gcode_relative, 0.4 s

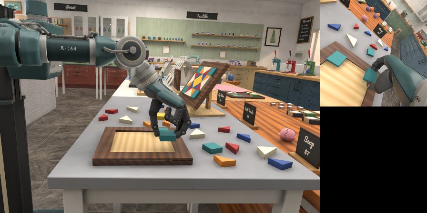R 540 -416 67, 0 0 -100, 100 5 0, 37, tips 15 20 124, 24 72 125, 6 72 126, -10 42 56, -22 42 51. Base. Camera 470 -979 261, 8 97 -22, 100 -7 5

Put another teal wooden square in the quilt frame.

G91 G1 X-1.2 Y-0.3 Z0.1 A0.0 B0.0 C-0.2 S22.3
M100 (base) -0.1 -0.3 -0.1
